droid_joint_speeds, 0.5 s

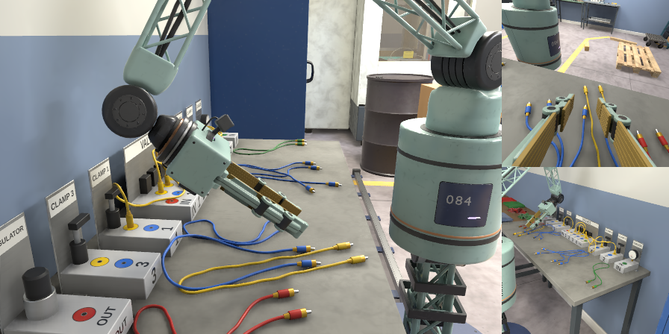R joints 53 56 93 18 82 13, 467 -417 925, -20 77 -61, 97 24 -2, 52. Torso joints 155. Camera 1160 -372 1249, -94 -16 -31, -17 99 -1

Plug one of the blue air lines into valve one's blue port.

[-0.01, 0.04, -0.01, 0.01, 0.02, -0.01, 0.70, 0.000]
